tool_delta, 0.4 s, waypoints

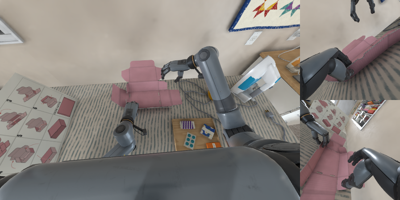R 115 480 432, -20 98 5, -95 -21 24, 60, tips 16 8 124, 27 85 125, 6 85 125, -16 85 121. L -85 603 296, 3 89 46, -4 46 -89, 0, tips 17 -42 121, 24 -56 124, 6 -55 123, -13 -53 121. Base. Head -5 59. Camera 1552, 0 86 51, 100 0 0

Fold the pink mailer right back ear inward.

R500499500500500500499t500500500i500500500m500499500r500500500 L498506500500501502502t500503501i500497500m500497500r500498500 E500499
